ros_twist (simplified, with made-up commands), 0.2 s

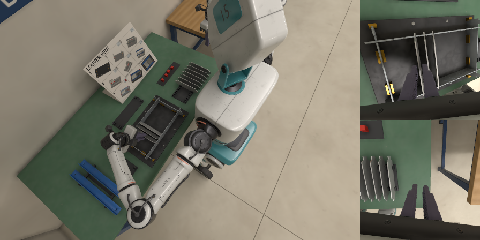R 399 -370 152, 0 0 -100, -8 -100 0, 14. L 349 343 68, 4 -42 -91, 9 -90 42, 13. Base. Camera -31 382 929, 29 -26 -92, -78 -62 -7

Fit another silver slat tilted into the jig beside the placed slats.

right_twist: {linear: {x: 0.000, y: 0.000, z: 0.000}, angular: {x: 0.00, y: 0.00, z: 0.00}}
right_gripper: {position: 0.014}
left_twist: {linear: {x: -0.002, y: 0.009, z: 0.176}, angular: {x: 0.05, y: 0.02, z: 0.00}}
left_gripper: {position: 0.013}
cmd_vel: {linear: {x: 0.000, y: 0.000}, angular: {z: 0.00}}
